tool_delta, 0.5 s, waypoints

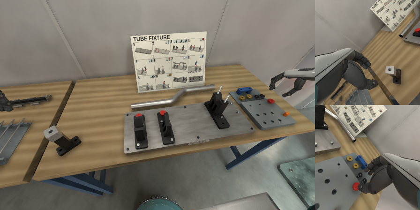R 578 378 428, -1 100 0, -45 -1 89, 40, tips 15 19 124, 22 74 125, 4 75 125. L -409 239 175, 0 100 0, 0 0 -100, 47, tips 15 -16 125, 24 -77 126, 6 -78 125. Base. Camera 1337, 0 75 67, 100 0 0

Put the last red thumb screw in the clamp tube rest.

R488497545501499514500t500500500i500500500m500500500 L500500500500500500501t500501500i500500500m500500500
